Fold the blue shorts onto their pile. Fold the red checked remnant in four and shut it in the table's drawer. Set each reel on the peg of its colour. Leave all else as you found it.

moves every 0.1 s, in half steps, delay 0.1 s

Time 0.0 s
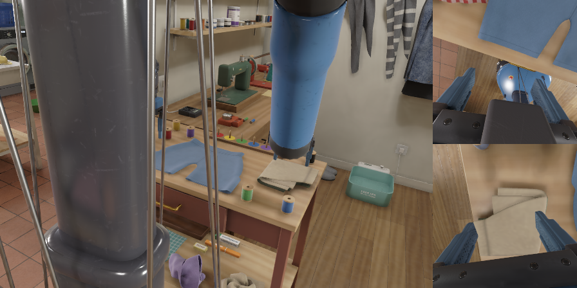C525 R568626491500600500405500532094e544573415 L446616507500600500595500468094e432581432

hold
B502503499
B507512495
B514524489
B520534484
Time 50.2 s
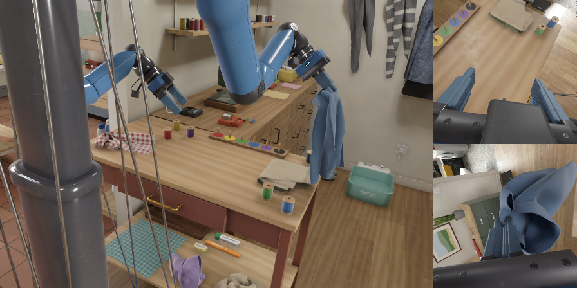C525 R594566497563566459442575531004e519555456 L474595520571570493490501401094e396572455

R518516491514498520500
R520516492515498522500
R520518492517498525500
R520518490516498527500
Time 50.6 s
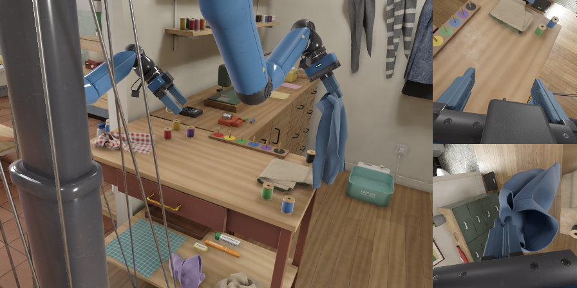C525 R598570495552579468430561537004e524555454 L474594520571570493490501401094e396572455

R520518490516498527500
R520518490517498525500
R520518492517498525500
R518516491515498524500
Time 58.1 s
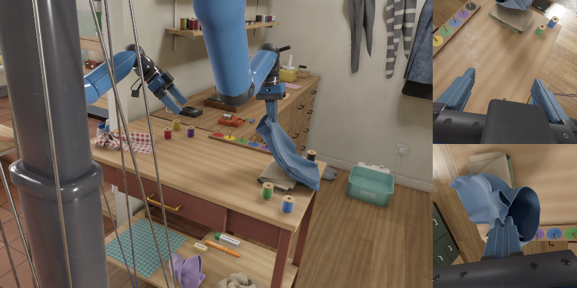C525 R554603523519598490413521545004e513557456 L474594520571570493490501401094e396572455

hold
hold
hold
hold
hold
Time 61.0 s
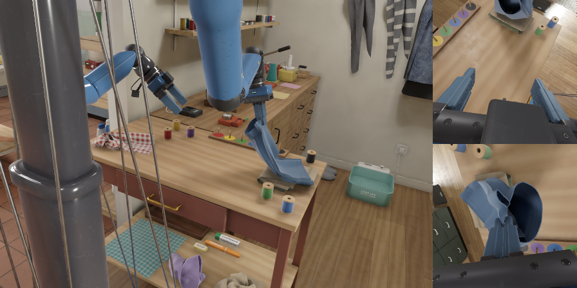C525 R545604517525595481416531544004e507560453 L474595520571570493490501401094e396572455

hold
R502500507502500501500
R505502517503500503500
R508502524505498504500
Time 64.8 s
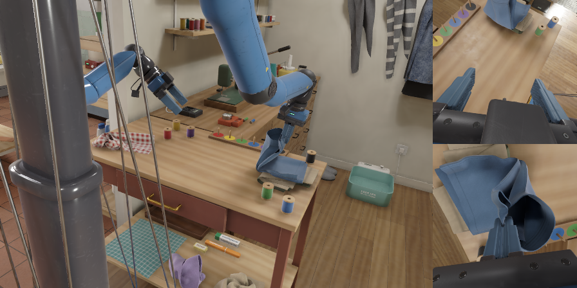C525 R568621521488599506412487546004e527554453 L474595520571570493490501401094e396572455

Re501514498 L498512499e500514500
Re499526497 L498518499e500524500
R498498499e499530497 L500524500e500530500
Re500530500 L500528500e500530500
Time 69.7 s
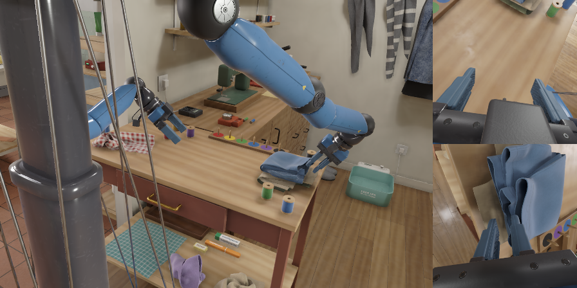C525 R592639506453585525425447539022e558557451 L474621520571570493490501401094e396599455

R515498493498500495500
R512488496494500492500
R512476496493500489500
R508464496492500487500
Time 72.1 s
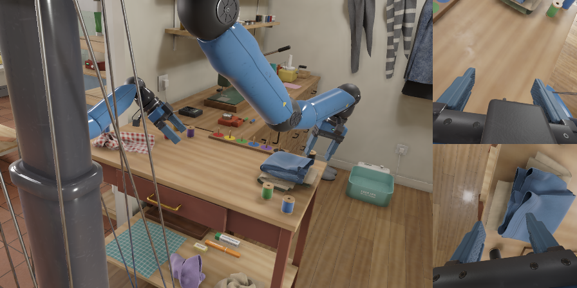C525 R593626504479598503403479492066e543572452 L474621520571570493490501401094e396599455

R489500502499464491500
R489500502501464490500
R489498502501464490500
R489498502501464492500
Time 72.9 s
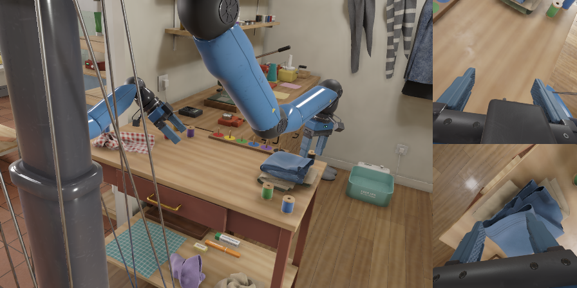C525 R588626505492600497417492445066e536577452 L474621520571570493490501401094e396599455

R490500503502472494500
R489504502502472494500
R489510502503470497500
R489518502505470498500
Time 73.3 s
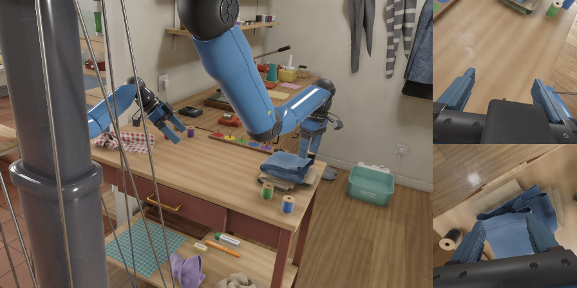C525 R586626506497600497434496425066e532580450 L474621520571570493490501401094e396599455

R489526502505472498500
R490528503503478497500
R493528502503486499500
R496526501503492499500
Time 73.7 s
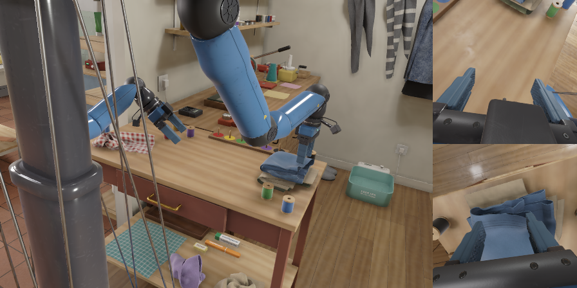C525 R583632507500600500449500414066e530582448 L474621520571570493490501401094e396599455

R498526499
R498526499500500500500
R500526500
R500522500
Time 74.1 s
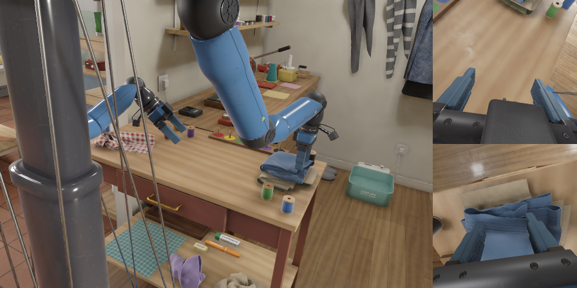C525 R583637507500600500451500413066e529583448 L474621520571570493490501401094e396599455

R500516500
hold
R500502500
hold
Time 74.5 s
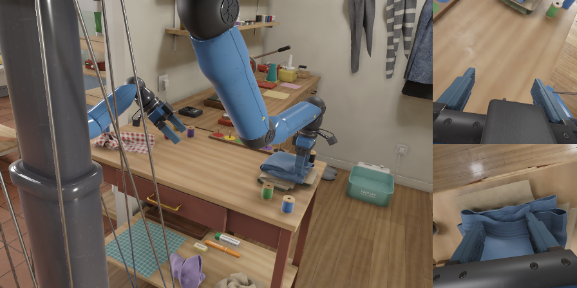C525 R583641507500600500451500413066e529583448 L473621520571570493490501401094e396599455

hold
R500506500
R500510500
R500510500
R499512497
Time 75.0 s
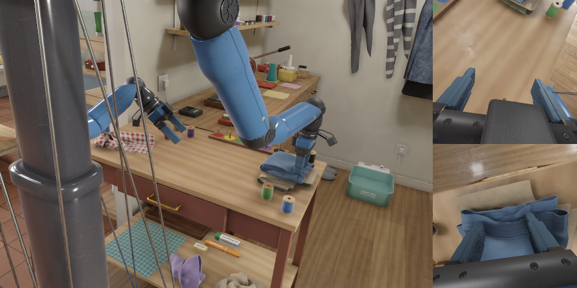C525 R583642507500600501451500413066e529583448 L473621520571570493490501401094e396599455

R499512497
hold
hold
R499496497
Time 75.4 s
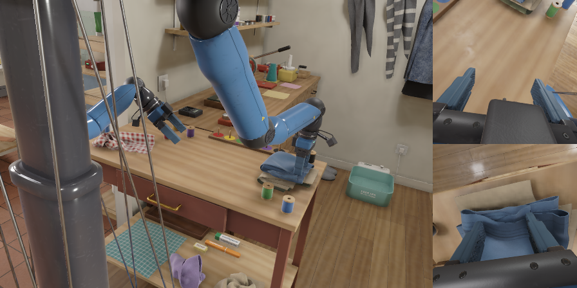C525 R583642507500600501451501413066e529583448 L473621520571570493490501401094e396599455

R499480497
R499464497
R499450496
R498444495
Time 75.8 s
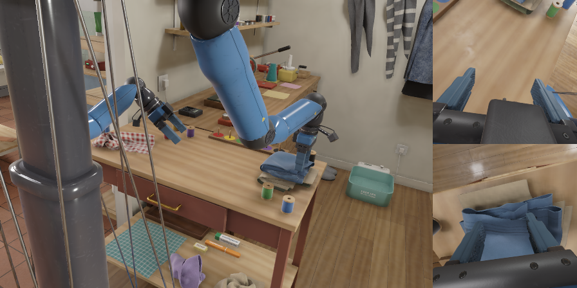C525 R583636507500600501451500413066e529583448 L474622520571570493490500401094e396599455

R497446497
R499456497
R501468498
R500484500
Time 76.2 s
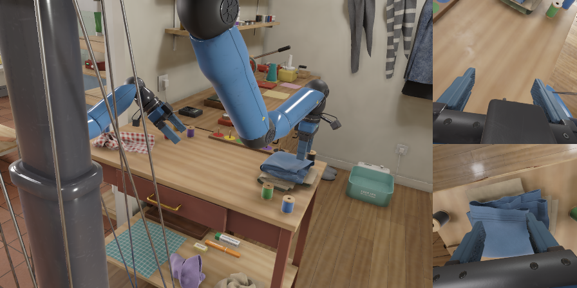C525 R583626506500600501451501413066e529583448 L473621520571570493490501401094e396599455

R500494500
hold
hold
R487498502500504500474 L491500501500496500500
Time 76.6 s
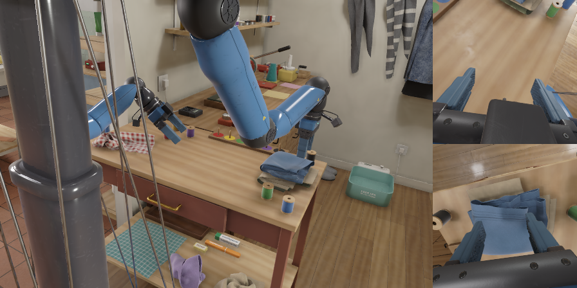C525 R583624506500600500451500413066e530582448 L474621520571570493490501401094e396599455

R473496505501510503500 L482498502499490502500
R461496507503514503500 L474498501498484506500
R455494507503516503500 L470498502498482506500
R450492510502518505500 L465498502498480506500
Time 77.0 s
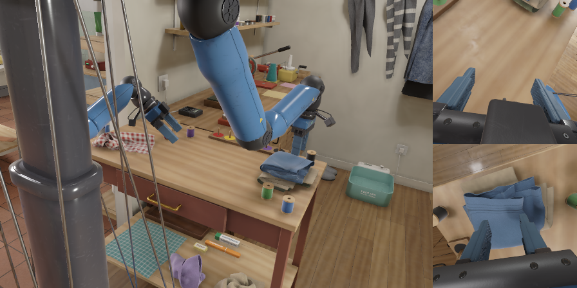C525 R576624507498600502444501417041e527584447 L469621520570572499499499400094e394599452

R443492512502520505500 L462496506499478508500
R438492512502522505500 L460496505499474510500
R437492511502522505500 L456498505499472510500
R434492513505522504500 L451498506497472508500
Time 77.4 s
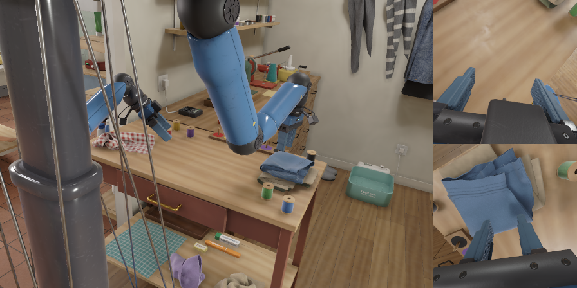C525 R564622509495600504431500427040e521587446 L461621521564576510517499401094e392598446

R434494513505524504500 L451496506497472508500
R435496511502524505500 L451496506499472510500
R435498511502522505500 L451498506499472510500
R434498513503524503500 L451498508497470509500
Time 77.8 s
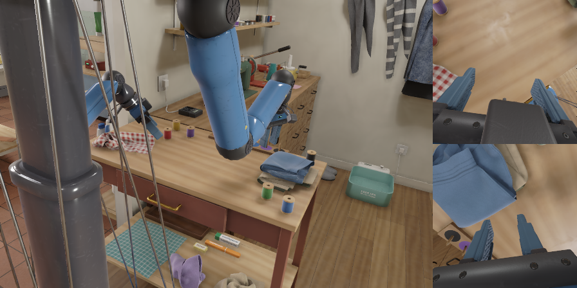C525 R549621512494599508420500441040e515590444 L450620523556580522538499407094e390596439

R432500512504526501500 L450498510497470509500
R426500512504526501500 L452498509497472508500
R420502510504528501500 L454500509495474507500
R416502510504530501500 L454500511495472507500
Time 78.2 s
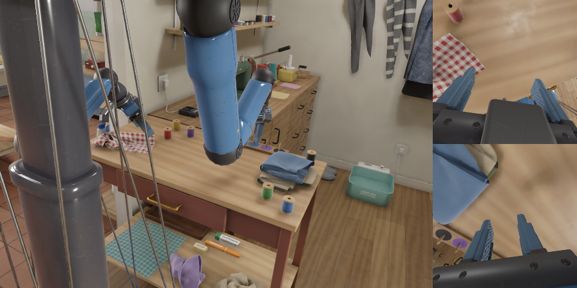C525 R533621515495599512409501458040e508593440 L439619525545584531557500418094e390595434

R412502513503532503500 L451500512495472507500
R409502512503532503500 L448500514494470506500
R409502510504532501500 L446500515492468506500
R411504511504534501500 L445500517492468506500
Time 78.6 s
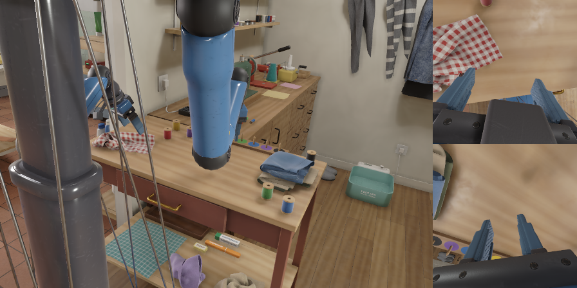C525 R514621517498599515402501481040e500595437 L428620528534587535574499433094e392595433

R413504512504534501500 L445500517492468506500
R414504510504530501500 L448500515494468506500
R418502509504528501500 L450500514494470506500
R425502507504528501500 L455500514492474504500
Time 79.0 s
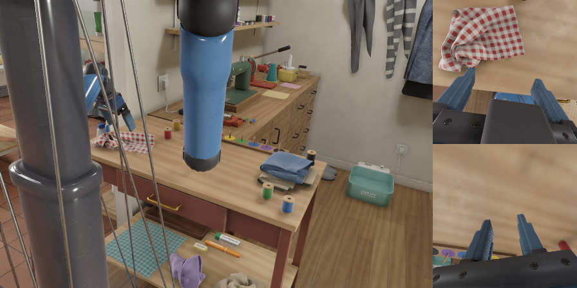C525 R494622520502598518400501505040e494595435 L416620531521590537588499453094e395596435

R432502508502526501500 L462500512492476504500
R440502506502522501500 L469500508496482505500
R449502505504518501500 L479500505497486503500
R460502505502514501500 L489500502
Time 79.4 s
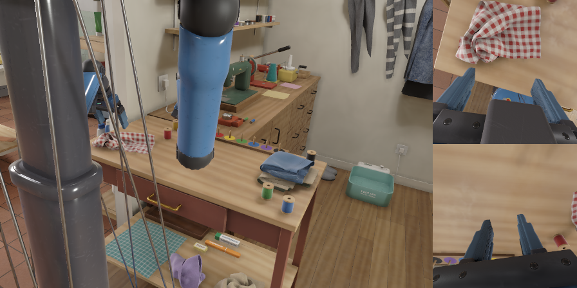C525 R480623521505598520403501524040e490595437 L408620533513592536595499467094e397596439

R470500502501510503500 L496498501
R485498501501506503500
hold
R500500500
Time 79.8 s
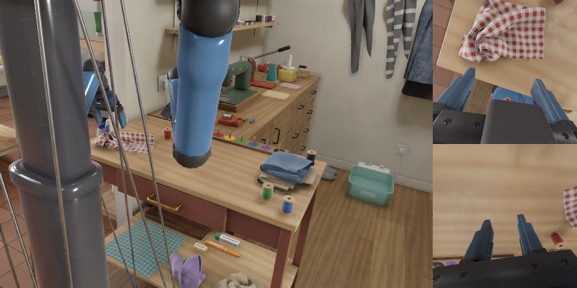C525 R475623522506598520405499530040e488594437 L407620534512593535595499469094e397597440

hold
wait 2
R487504506498498499496 L487500506500504500500
R474510514 L474500512502508501500
R461514520496496501500 L462500518502512501500
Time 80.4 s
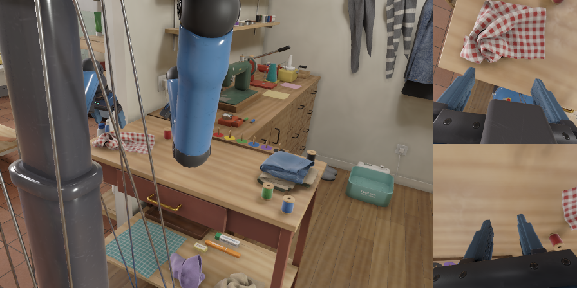C525 R472624523506598519404500530036e487594439 L405620535513593536594500467094e399597441

R451514525495494502500 L451502523501514498500
R446516527495494502500 L446500527501516498500
R441520530493494502500 L443500529502518501500
R438522531493494502500 L442500526502518501500
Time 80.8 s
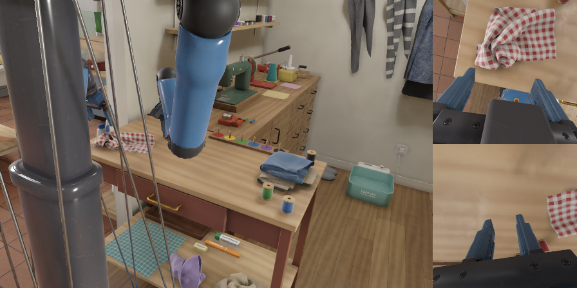C525 R462627528504599516403500526036e483591445 L395620540518592535590499457094e401598447

R436522530495494502500 L442500526503516499500
R439522529495494502500 L446500526502514501500
R444522527493494502500 L454498522502514501500
R449524524493494502500 L464498517502512501500
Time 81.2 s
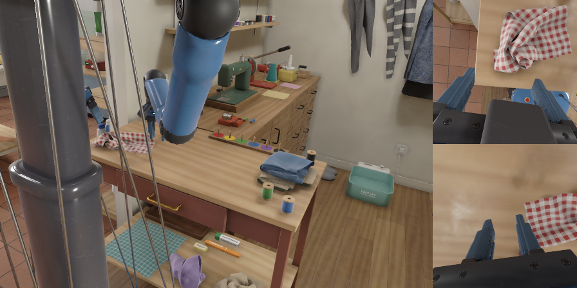C525 R449633535503599510402500522036e477586454 L383620546522591534584499446094e399599458

R457524521495494502500 L473500511500508500500
R462524518495494502500 L487500506
R466526518495496502500
R469528516493496502500
